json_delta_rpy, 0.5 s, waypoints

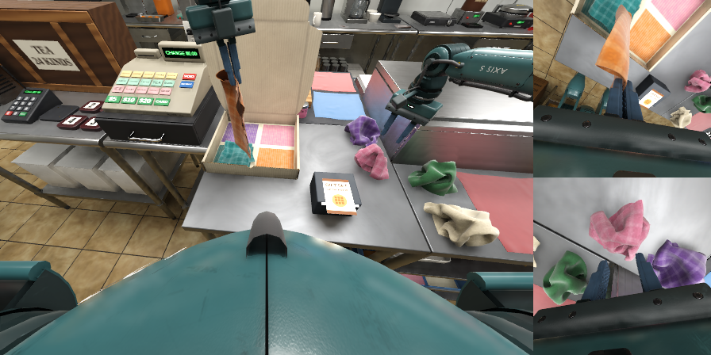R 560 -401 134, 0 0 -100, 77 63 0, 40. L 519 71 322, -7 -12 -99, 32 -94 9, 3. Base. Head 0 52. Camera 104 0 496, 62 0 -79, 0 -100 0

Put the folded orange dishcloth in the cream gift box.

{"right": {"position": {"x": 0.0, "y": -0.1, "z": -0.1}}, "left": {"position": {"x": 53.6, "y": -25.4, "z": -4.9}, "rotation": {"roll": 2.2, "pitch": -5.9, "yaw": -23.3}, "grip": 0.00}, "base": {"forward": -0.2, "left": 0.0, "turn_left": 0.0}, "head": {"pan": -0.2, "tilt": -0.1}}
